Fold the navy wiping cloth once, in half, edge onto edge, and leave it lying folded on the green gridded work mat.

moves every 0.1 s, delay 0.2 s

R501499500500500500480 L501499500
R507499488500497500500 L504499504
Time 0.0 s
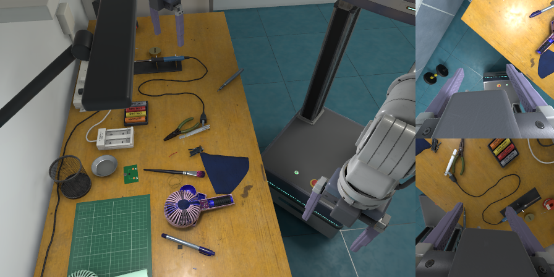C551 R471638453500600500422500563080e494575463 L553638309500600500422500563080e569575329

R516499469500493500500 L509499511
R524499455500490500500 L513499516
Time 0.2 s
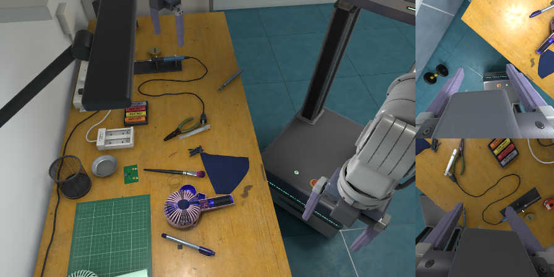C551 R472638452500600500421500562079e495575462 L553638310500600500422500563080e569575329

R526499451500490500500 L514499517
R526499451500489500500 L514499516
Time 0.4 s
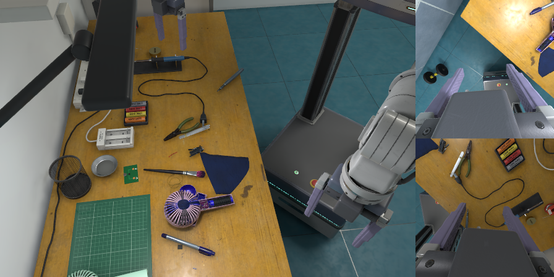C551 R476638443500600500417500556061e499575454 L556638313500600500422500563080e572575332

R525499452499489500500 L514499516
R525499452499489500500 L515499517
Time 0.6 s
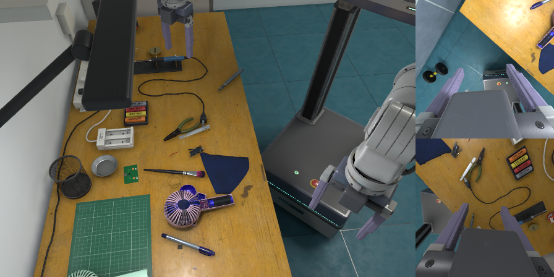C551 R482638433500600501413500550060e503575446 L558638316500600500422500563080e574575336

R526499451499489500500 L515499517
R526499451500489500500 L514499517
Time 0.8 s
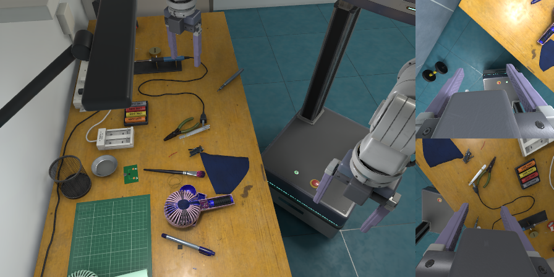C551 R487638423500600500410500543060e507575438 L561638319500600500422500563080e577575339

R525499452500489500500 L513499516
R525499452500489499500 L514499517
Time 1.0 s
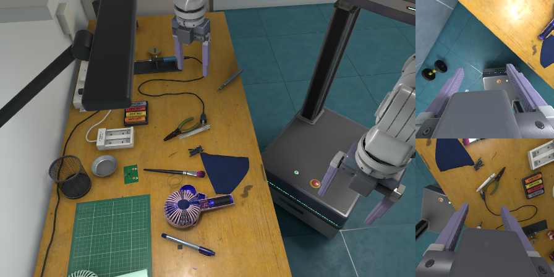C551 R491638416500600500407500538060e509575434 L563638322500600500422500563080e579575341

R525499451499489499500 L514499517
R526499451499489500500 L514499517
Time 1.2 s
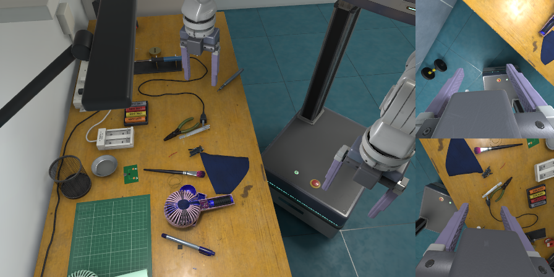C551 R497638404500600501404500528060e515575421 L567638326500600500422500563080e582575346

R526499451499490500500 L514499516
R522499458500491500500 L512499515
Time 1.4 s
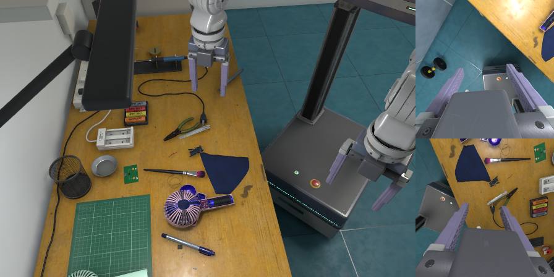C551 R502638393500600500402500521060e519575412 L569638330500600500422500563080e585575349

R517499467500493500500 L510499512
R511499480500495500500 L506499508
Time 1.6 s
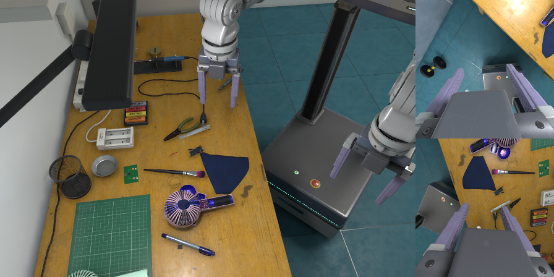C551 R507638384500600500401500514060e523575404 L572638333500600500422500563080e588575352

hold
R501499499
